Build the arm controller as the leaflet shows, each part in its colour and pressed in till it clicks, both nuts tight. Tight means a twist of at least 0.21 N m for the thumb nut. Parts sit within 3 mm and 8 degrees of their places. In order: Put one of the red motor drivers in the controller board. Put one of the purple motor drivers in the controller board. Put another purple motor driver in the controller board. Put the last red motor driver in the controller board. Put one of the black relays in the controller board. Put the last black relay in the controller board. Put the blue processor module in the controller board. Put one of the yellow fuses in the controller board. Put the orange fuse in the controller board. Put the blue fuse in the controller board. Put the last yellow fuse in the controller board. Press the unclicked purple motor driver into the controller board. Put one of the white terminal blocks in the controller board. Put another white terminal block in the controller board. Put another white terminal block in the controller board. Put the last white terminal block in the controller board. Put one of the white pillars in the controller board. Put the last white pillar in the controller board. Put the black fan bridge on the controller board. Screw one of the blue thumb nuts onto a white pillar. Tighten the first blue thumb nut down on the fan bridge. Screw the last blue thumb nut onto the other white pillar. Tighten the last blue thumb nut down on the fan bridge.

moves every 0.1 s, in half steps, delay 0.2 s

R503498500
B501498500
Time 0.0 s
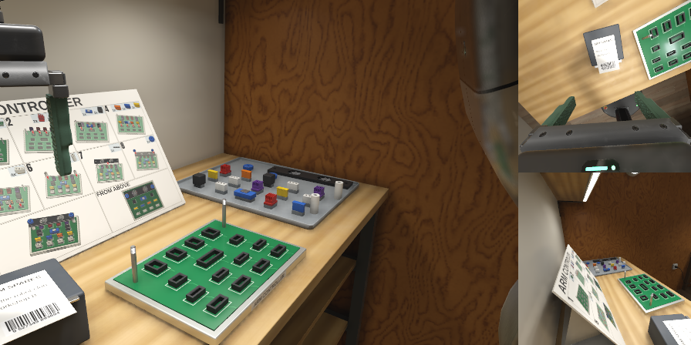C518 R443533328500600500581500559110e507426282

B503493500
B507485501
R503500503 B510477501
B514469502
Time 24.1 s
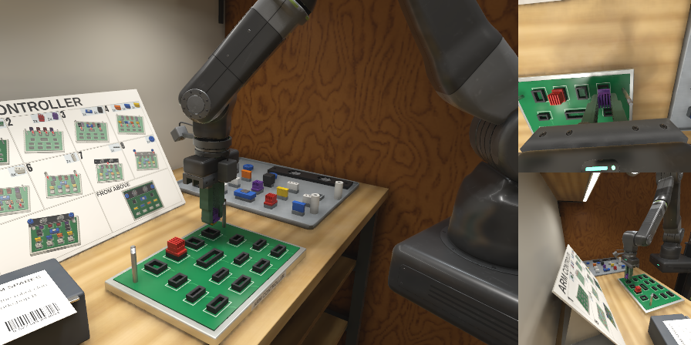C518 R482583416500600500552500585021e528447393

R500520500
R503520500
R503526500
R503526500
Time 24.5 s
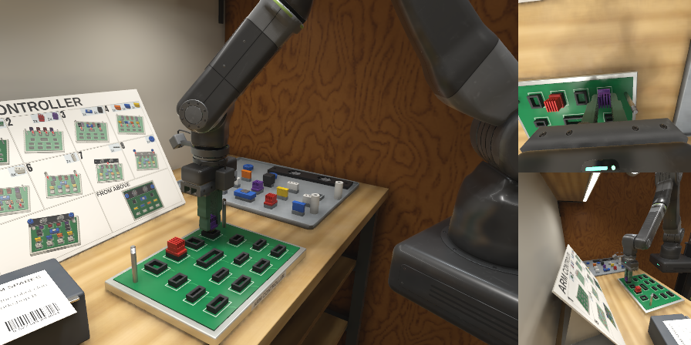C518 R481586416499600500553500585021e526450393

hold
R501518501
R501512501
R501508501
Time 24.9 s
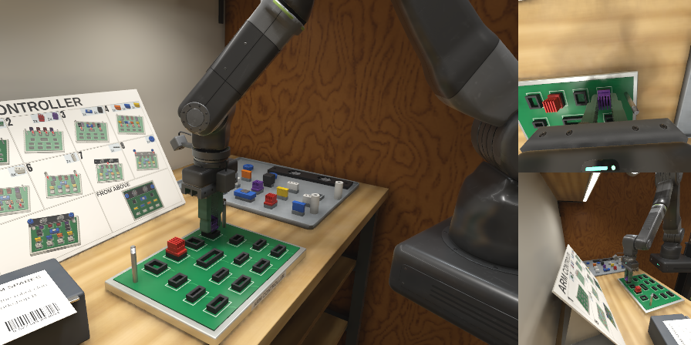C518 R481587416499600500553500585021e525450393

R501504501
hold
hold
R501494501
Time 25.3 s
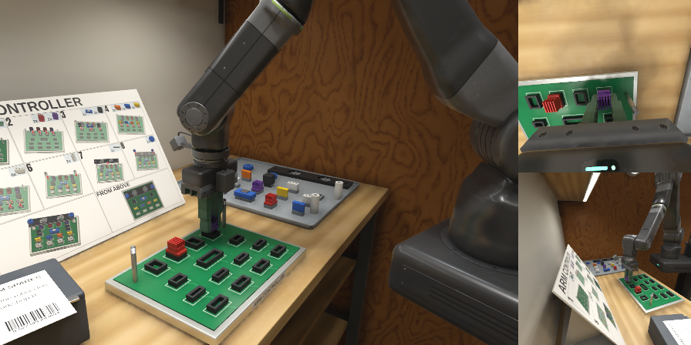C518 R481587416500600500553500585021e526450393

R501484501
R503482500497500494500
R506488500494500489500
R507492498491500483500
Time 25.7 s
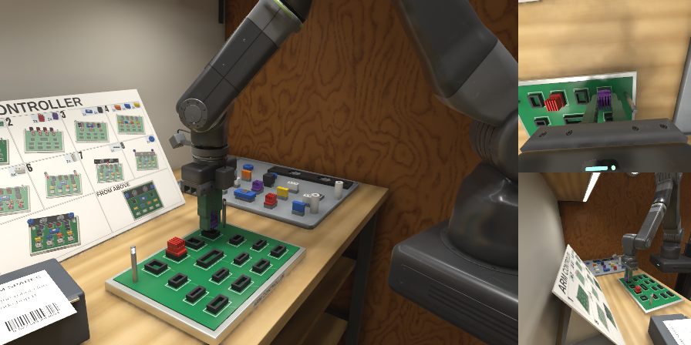C518 R481585416501600499553500585021e527449393

R508490497488500481500
R508492497488500483500
R508494500490500488500
R506496500
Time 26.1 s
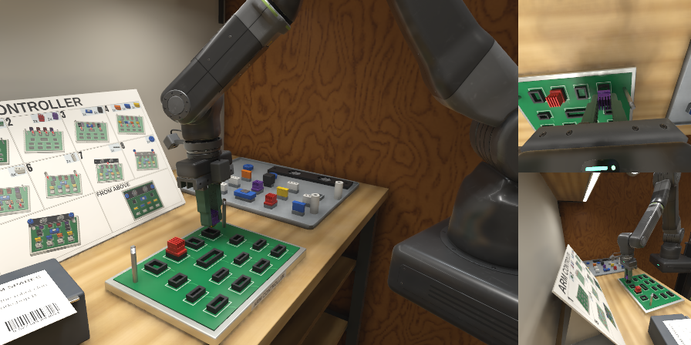C518 R482583416514599492553500585021e525451395

hold
hold
R501514499501500501500
R500526497503500503500
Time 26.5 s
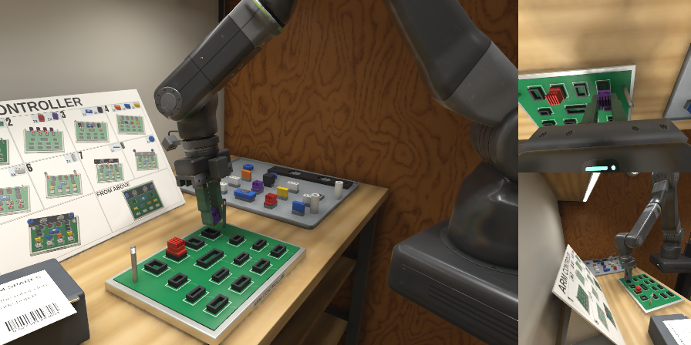C518 R482583416516598489553500585021e524452396

R500526497
R500520500
R503520500
R503524500
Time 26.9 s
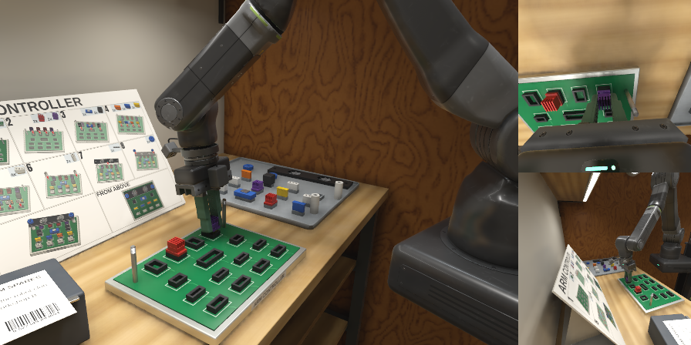C518 R482587415516598491553500585021e522454396

R503520500
hold
R503516500
R503510500
R503506500
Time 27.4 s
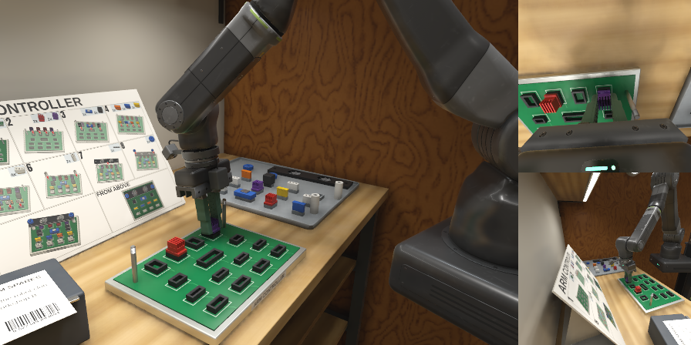C518 R482588415515598491553500585021e521455396

R503504500
hold
hold
R503500500
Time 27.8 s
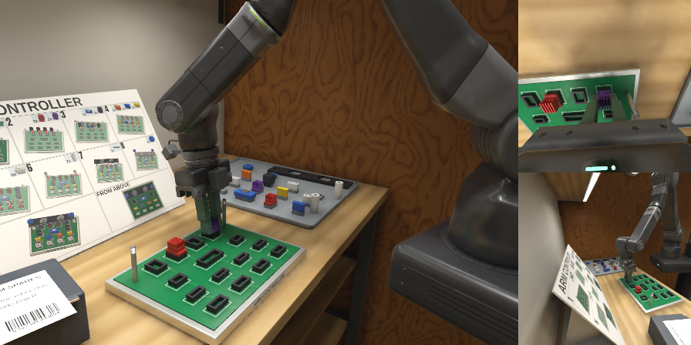C518 R482588415515598491553500585021e521455396

R503496500
hold
hold
R503496500500500500513
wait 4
